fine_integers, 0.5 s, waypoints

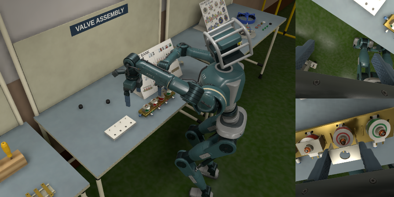R 385 15 909, -1 0 -100, -33 -94 1, 52. L 395 427 1188, 0 0 -100, 0 -100 0, 110. Base. Camera -59 1302 2039, 30 -69 -66, -92 -40 0
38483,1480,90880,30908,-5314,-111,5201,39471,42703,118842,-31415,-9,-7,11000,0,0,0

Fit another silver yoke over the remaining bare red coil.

39583,1202,90663,30909,-5323,-113,4710,39476,42692,118864,-31415,-10,-9,11000,14,7,0
